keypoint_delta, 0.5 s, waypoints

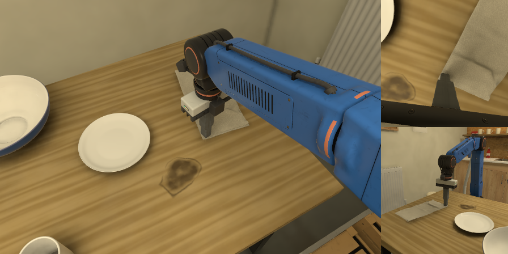R 33 628 454, -1 100 1, 80 0 60, 0. Camera 647, -1 80 60, 100 2 0

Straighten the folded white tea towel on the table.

R515428540468500476533500522
